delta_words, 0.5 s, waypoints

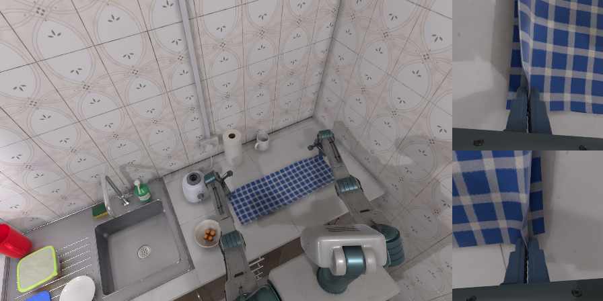R 496 1342 1021, 12 98 14, -41 -8 91, 2. L -80 1339 758, 40 91 5, 41 -13 -90, 2. Camera 2236, -6 77 63, 100 8 0

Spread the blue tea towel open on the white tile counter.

R right 18 up 65 near 44 tipaway 9 tipleft 2 open 1 L right 17 up 60 near 39 tipaway 16 close 2
